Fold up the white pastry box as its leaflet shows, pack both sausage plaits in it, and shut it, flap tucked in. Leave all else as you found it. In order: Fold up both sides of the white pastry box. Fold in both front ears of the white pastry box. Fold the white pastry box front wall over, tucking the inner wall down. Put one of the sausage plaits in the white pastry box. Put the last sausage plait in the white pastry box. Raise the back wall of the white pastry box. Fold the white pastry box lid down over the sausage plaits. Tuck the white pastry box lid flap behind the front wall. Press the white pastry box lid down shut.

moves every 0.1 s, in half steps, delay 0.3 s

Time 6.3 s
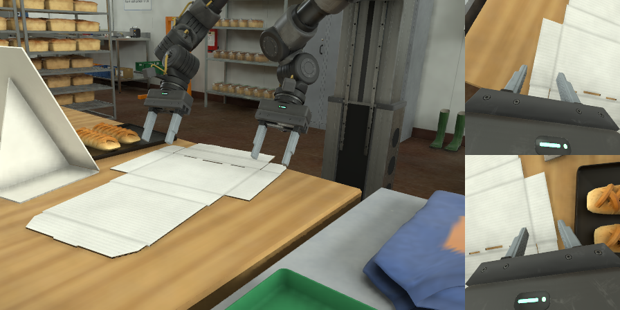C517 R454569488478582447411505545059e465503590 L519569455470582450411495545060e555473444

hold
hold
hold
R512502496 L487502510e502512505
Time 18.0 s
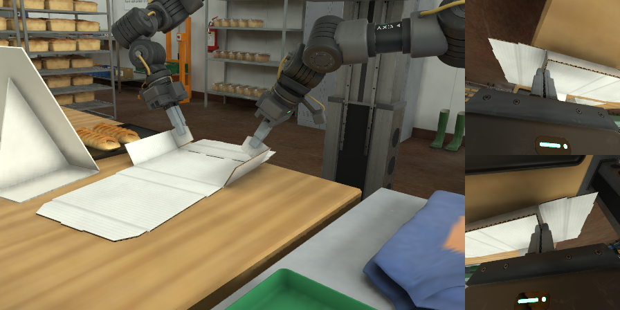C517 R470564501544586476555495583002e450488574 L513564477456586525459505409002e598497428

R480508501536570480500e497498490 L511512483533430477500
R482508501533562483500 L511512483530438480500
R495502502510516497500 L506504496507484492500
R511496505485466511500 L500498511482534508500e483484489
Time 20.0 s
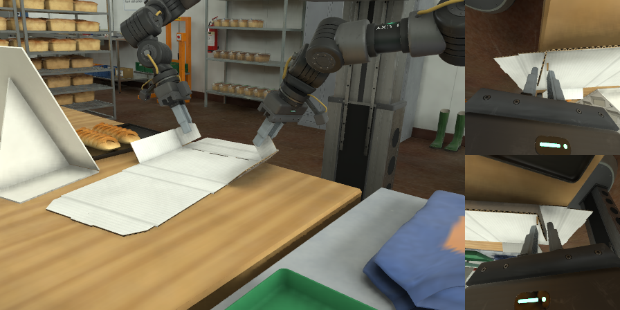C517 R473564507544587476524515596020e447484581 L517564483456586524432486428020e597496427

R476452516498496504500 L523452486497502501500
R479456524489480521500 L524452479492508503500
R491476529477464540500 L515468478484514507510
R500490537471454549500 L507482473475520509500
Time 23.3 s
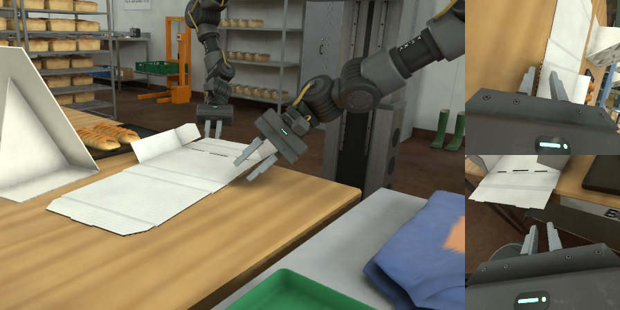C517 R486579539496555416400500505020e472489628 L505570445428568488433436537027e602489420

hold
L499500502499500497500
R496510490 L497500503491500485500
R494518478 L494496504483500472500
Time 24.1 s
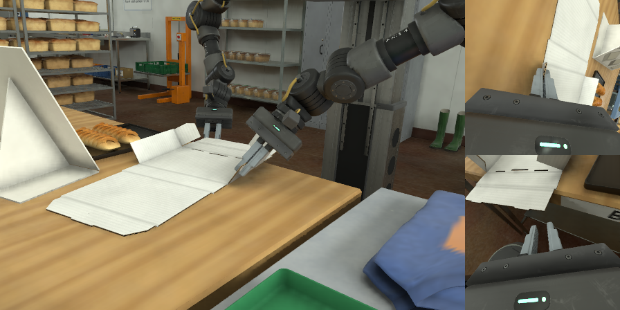C517 R485581535495554416400500505020e473492626 L504569446440578481423452542002e593487421

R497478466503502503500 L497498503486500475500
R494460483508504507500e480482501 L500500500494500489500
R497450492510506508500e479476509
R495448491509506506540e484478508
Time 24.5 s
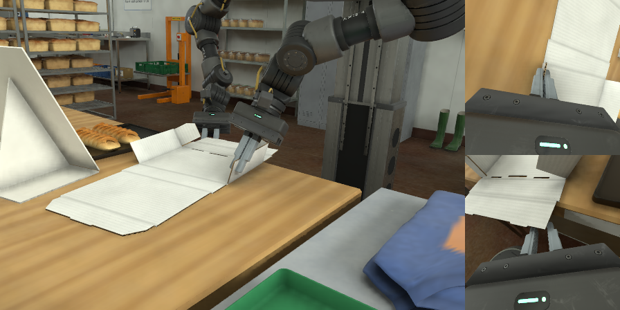C517 R484581525495555417400499506020e472495621 L502569446461587470415478547002e579486429

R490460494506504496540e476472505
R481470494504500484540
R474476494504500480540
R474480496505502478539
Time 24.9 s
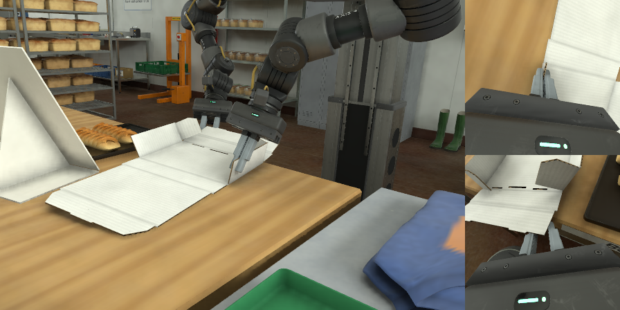C517 R483572524489559420401495509030e469491623 L503569446462587469414479547002e579487430

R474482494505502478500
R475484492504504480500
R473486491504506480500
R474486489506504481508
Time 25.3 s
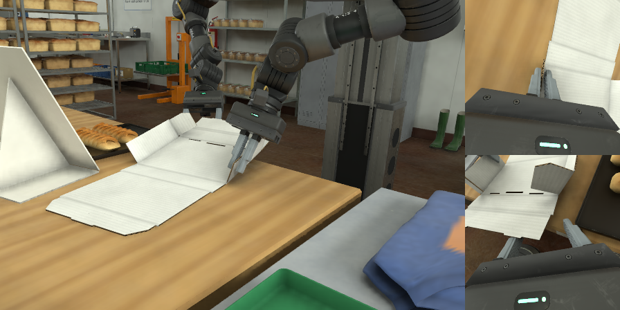C517 R478567523499563423401511510090e461482622 L502568447461587469414479547004e579486430

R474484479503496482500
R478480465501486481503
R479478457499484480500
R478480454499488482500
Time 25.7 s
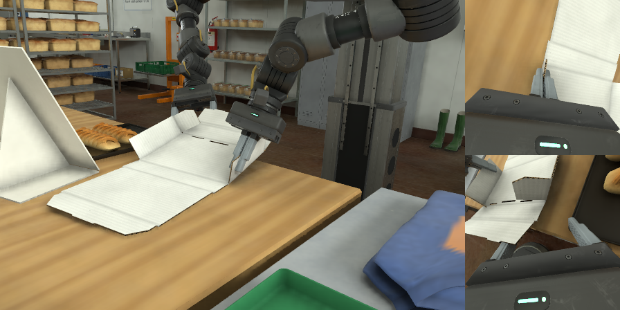C517 R473564521505566425403522513099e458479620 L502568446462587469413479545002e579487430

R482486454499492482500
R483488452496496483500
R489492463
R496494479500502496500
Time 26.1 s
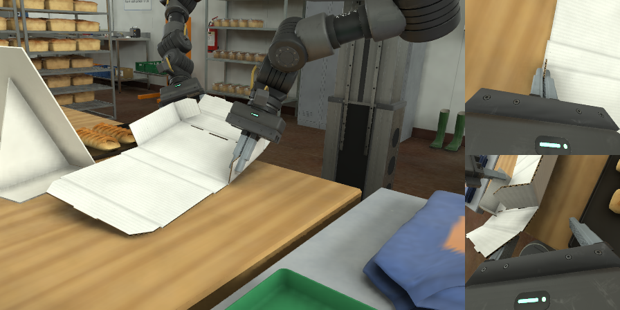C517 R469561513520564426406534503102e453477615 L502568446462587469413478545003e579487430

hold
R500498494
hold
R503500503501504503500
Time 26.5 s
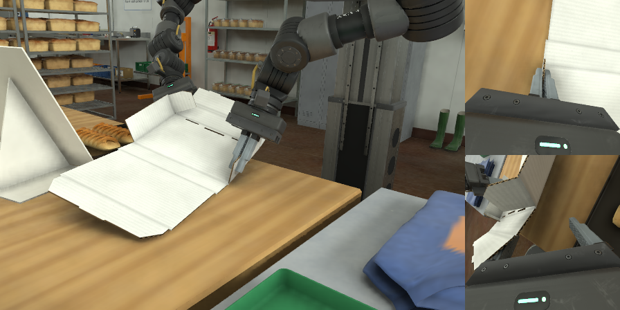C517 R468560508526562426408540501101e451478610 L502568446461587471414477545004e580486429

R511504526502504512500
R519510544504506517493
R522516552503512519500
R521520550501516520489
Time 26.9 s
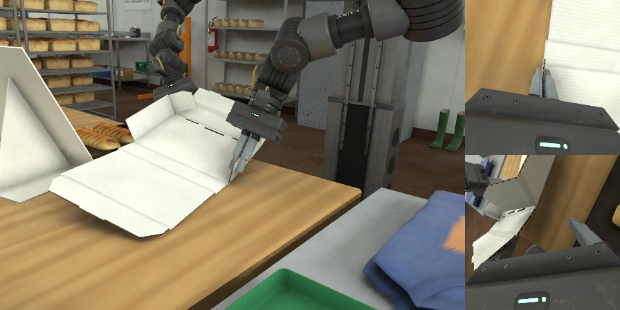C517 R468560509524562425408538502102e451478610 L502568446461587471414477545004e580486429

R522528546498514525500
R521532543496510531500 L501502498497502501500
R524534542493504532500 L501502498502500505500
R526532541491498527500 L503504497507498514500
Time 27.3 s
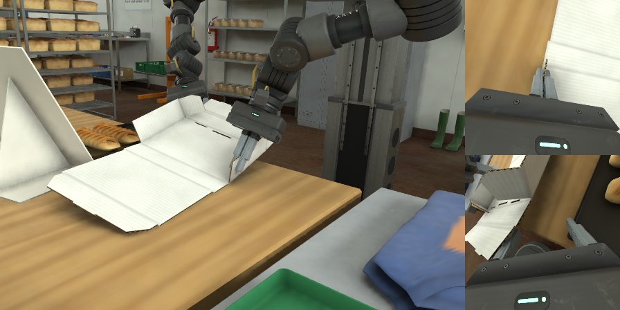C517 R472563519509565425404524510090e455477618 L502568447461587470414478547002e579486430

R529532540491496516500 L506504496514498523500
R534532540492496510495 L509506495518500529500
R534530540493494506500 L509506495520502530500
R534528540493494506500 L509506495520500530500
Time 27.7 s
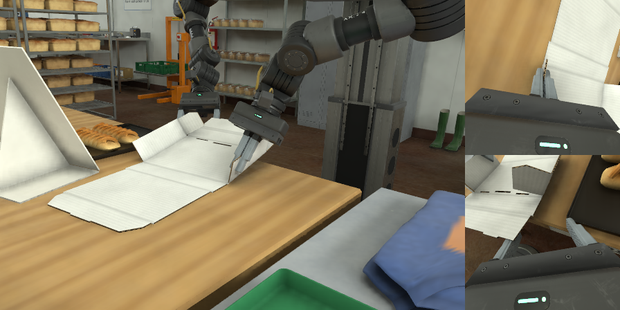C517 R476570528495561421401505511091e463482624 L503569447455585472416471546002e582486428

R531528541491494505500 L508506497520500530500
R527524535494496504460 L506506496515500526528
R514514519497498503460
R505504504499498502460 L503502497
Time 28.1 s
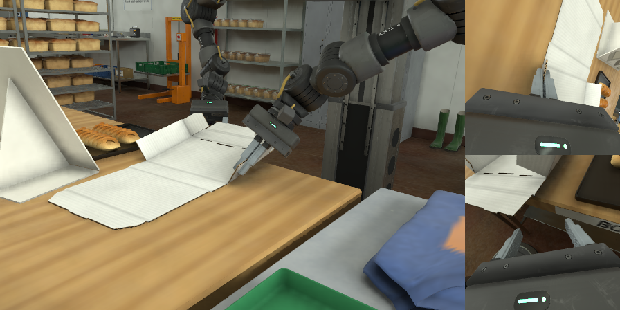C517 R483576536495557418400501507086e469486627 L504569446437575483426447541002e594487421

R500500500500500500463
R498500499
hold
hold
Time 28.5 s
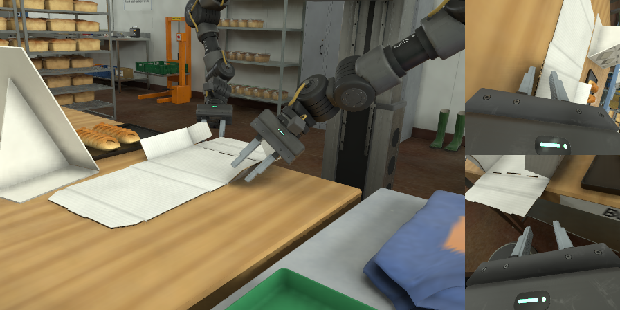C517 R486579540496555416400500505028e472488628 L505570445430570486431439538030e599489420

L500500500
L508492501e503492493
L526474504e517482479
L538460507499504502500
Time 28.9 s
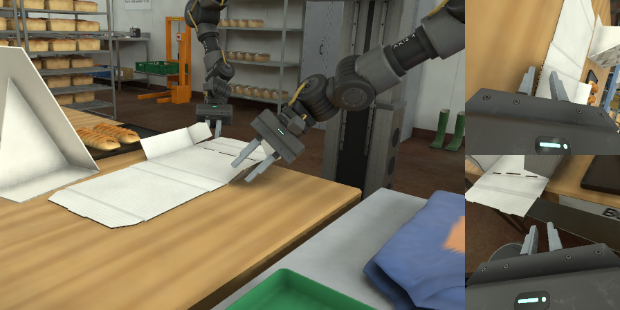C517 R485579540496555416400500505020e472488628 L505570445430570486431439538030e599489420

L536456508495512502500
L521460513487526501470
L495468524477544499500
L470474537470558501500
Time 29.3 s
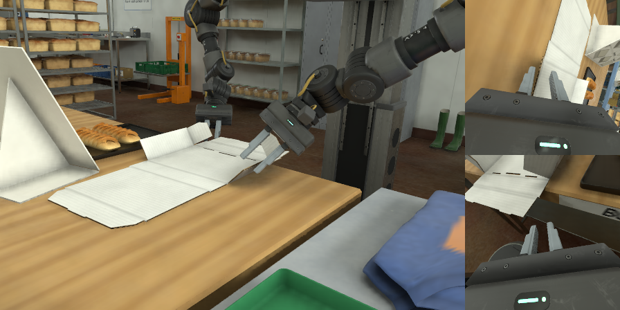C517 R485579540496555416400500505020e472488628 L511563447429570488433439542030e604484415

L450478553468562500500e430458502
L440484568468564500500e411458516
L432488576468564500500e399462530
L426494580468562500500e396466544
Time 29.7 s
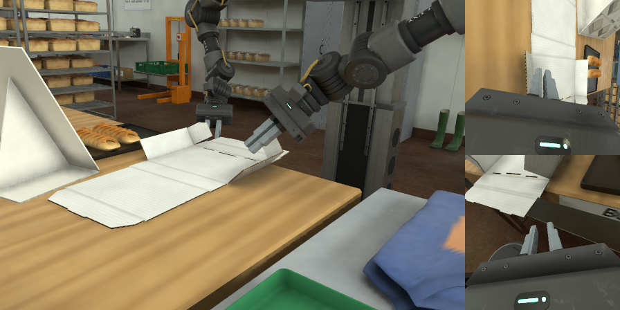C517 R485579540496555416400500505020e472488628 L506557454427569501454451574000e597476413

L424498579468562500500e396468555
L428504576467562502500
L435512570467562502500e419488566
L445518560470558501500e432494567
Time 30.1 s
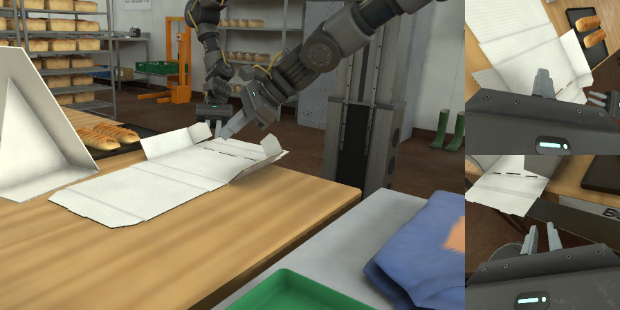C517 R485579540496555416400500505020e472488628 L493556468431571515488469594000e581471418

L459520542472552499500e448500559
L474520526478542500500e467506543
L487516516487528501500e485512526
L495508507492514499500e495510513
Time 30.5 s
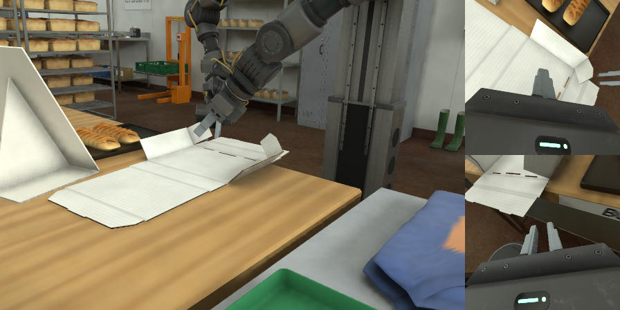C517 R485579540496555416400500505020e472488628 L478559482441576527535493594000e560467434

L497502501496506498500e500508506
L497500501e503506503
hold
L500500500500500500500
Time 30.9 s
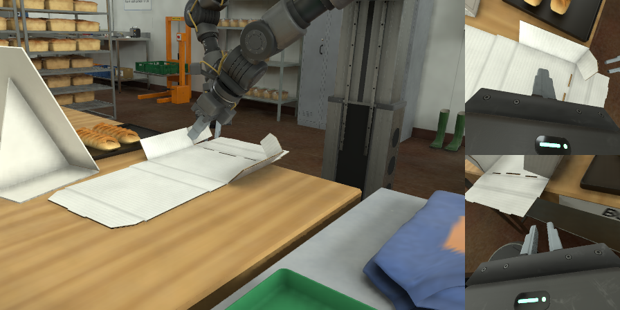C517 R485579540496555416400500505020e472488628 L476561484446579529547500588000e558469437

hold
hold
R513512490500504500500 L509508506499506502500
R524522478500510500500 L515516511499510502500
R531520465500510500500 L521524513500510500500
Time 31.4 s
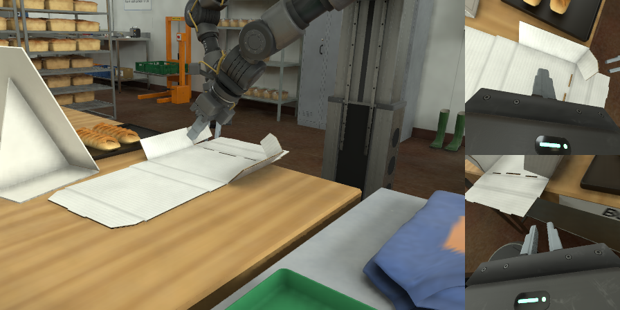C517 R485579540496555416400500505020e472488628 L476561484446579530548500588000e558470438

R528510457500510500500 L519528512500510500500
R524504452500510500500 L516538513500510500500e510532513
R519498454500510500500 L513544510500510500500e513542516
R510486470 L509540506e513536516
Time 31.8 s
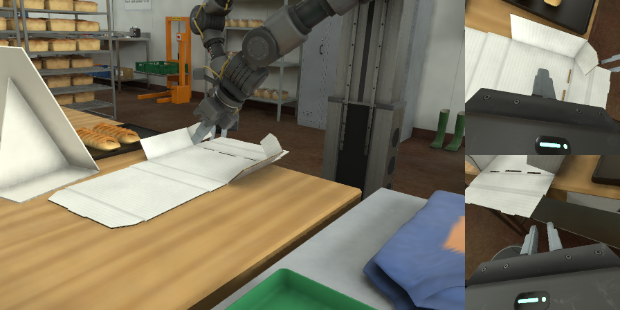C517 R491582534490554417401500512020e478496626 L479566486448579533554500584000e559473439

R505474489502502501500 L504530502
R499468497505504504500 L502516501
R495468496507506505500
R494464493508506507500
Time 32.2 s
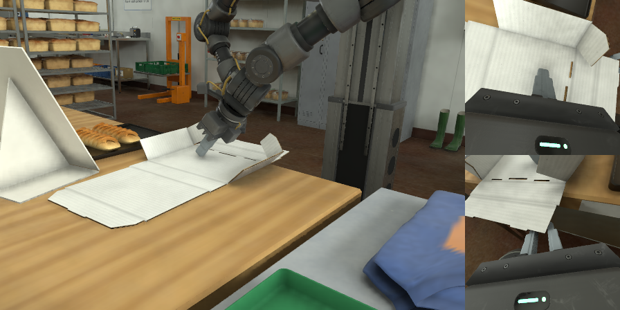C517 R494580527486555417401500516020e480499624 L481573488449578536558500582000e561479442

R493464491509506506540
R488468493506504496540
R481472494502500484540
R469476496500500478540
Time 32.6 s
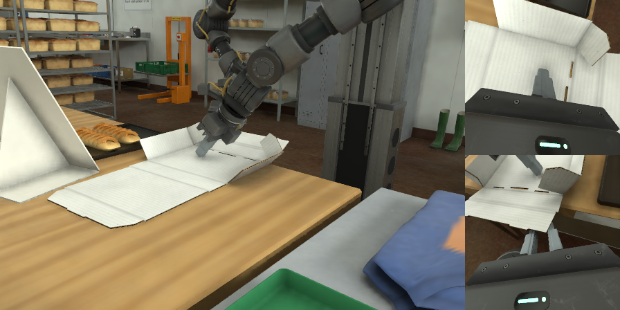C517 R493574527481558421402495520020e479497625 L481573488449578536558501582000e561479442

R469478496501502477540
R470482494503504477530
R470484494502504479500
R470484494502504479500
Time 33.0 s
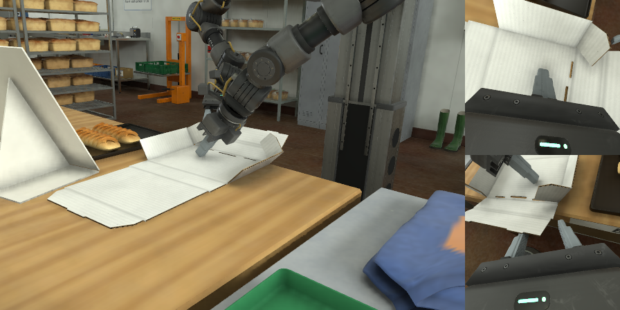C517 R489568526487562423402505521060e473492626 L481573488449578536558501582000e561480442

R471484491502504479508
R470482479501496481500
R471480466499486480504
R469482459497486481500
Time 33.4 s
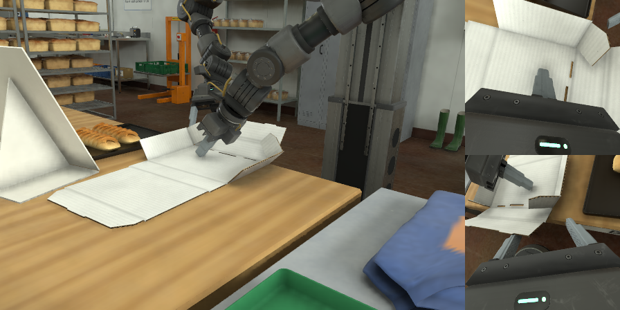C517 R483565525494565424405519524097e465485625 L481573488449578536558501582000e561480442

R471484456497490481500
R473486454497496481500e474496468
R475488455496502483500
R484494470496502488500
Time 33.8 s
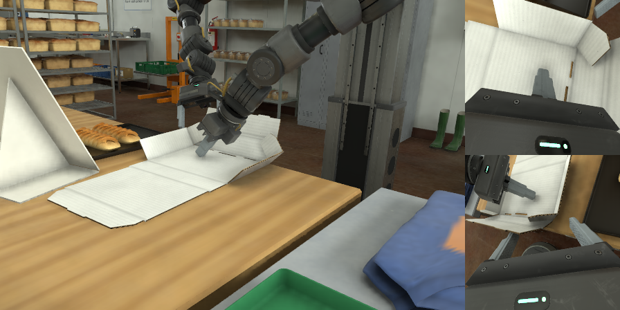C517 R478561517510564424407533515102e457479619 L481573488449578536558501582000e561480442

R491498485
hold
hold
hold
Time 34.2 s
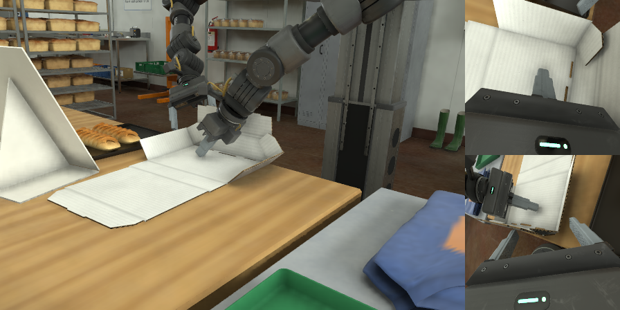C517 R475559511516562423410541514102e455479615 L481573488449578536558501582000e561480442

R510508523504500510500
R522514548507500520490
R530520558505508524500 L502510501
R533524552502516522500 L502504501
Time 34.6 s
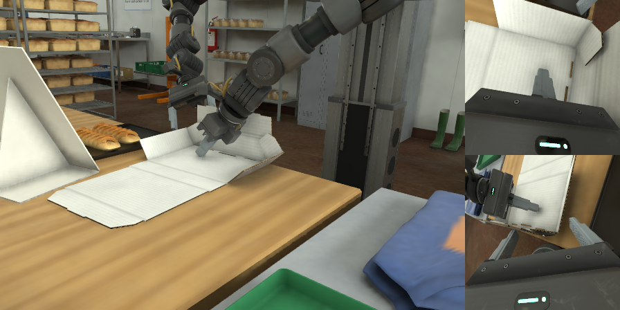C517 R475559511515562423410540514102e455479615 L481573488449578536558501582000e561480442

R541528538499512528500 L502490501
R541526526497506533500 L505474498503496497500
R531516513497502523500 L511452485514474497500
R515508506498500510500 L525442471528450496530
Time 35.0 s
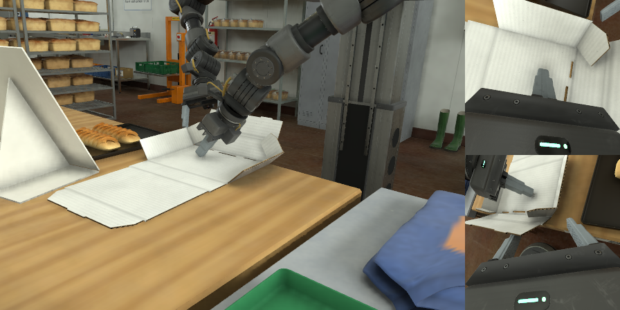C517 R481564523500565424405524521092e459480622 L481573488449579535558501582000e561480441

L542444450534438497500
L557454430536434495500
L567466415538434496500
L575474407538432496500
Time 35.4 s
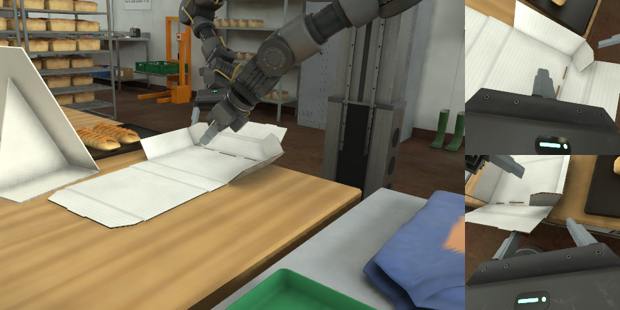C517 R486567526490563423403511521092e467487625 L486562483441574531532486594012e572478429

L579486403538432496500e626520450
L573496405536434497500e618518464
L562508411536434497500e604522482
L553518422536434495500
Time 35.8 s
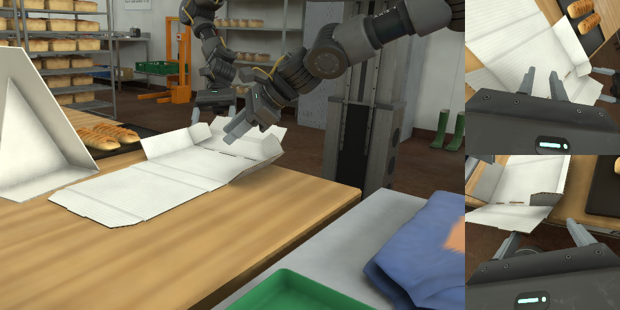C517 R486566525490563423403512521092e468487625 L501556464430569519485460590030e597482416

L532524442534440497500
L513526464527448498500
L504522480520462498500
L500514489512478498500
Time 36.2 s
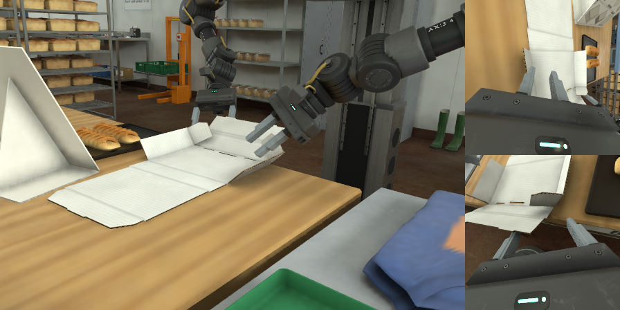C517 R486566525490563423403512521092e468487625 L513559449426568504449441562030e615488415

L500506496504490500500
L500502500502496501500
hold
L500500500
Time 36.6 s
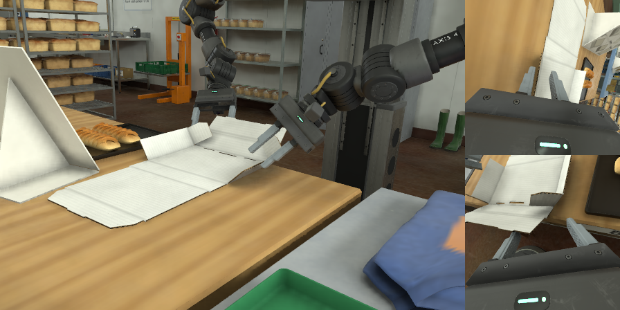C517 R486567525491563423403512521092e468487625 L513562446427568497438436545030e617491418

hold
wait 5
L483514500
L468530500
R500500500 L460538499
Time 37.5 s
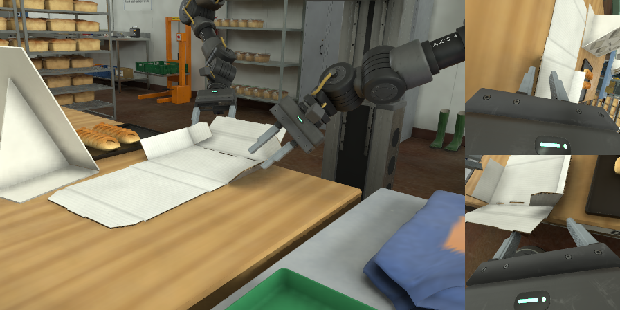C517 R486567525490563423403512521092e468487625 L513562446427568496438435544030e617492418

L462534498500500500470
L477520499
hold
hold
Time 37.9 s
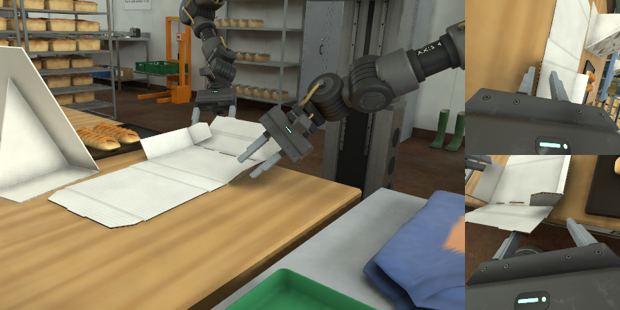C517 R486567525490563423403512522092e468487625 L506569445427568496438435544030e610495422

hold
hold
L498500499497500497500
R496496498502502496500 L497500503488500482500
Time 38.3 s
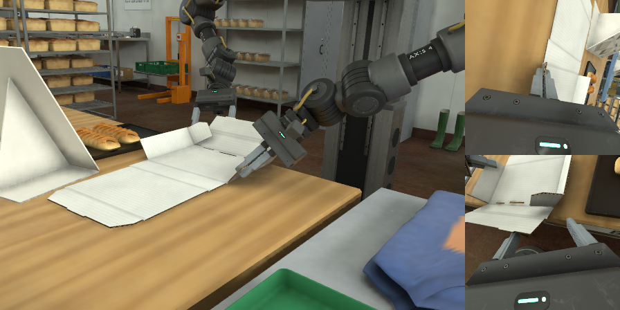C517 R486566525490563423403512521092e468487625 L505570446427568496438435544002e609495423

R492494499501504492500 L494496504477500467500
R488494497501504492500 L491494507469500459500
R486494498502502490500 L491496507467500459500
R484492496501500487500 L493496506474500463500e415488532
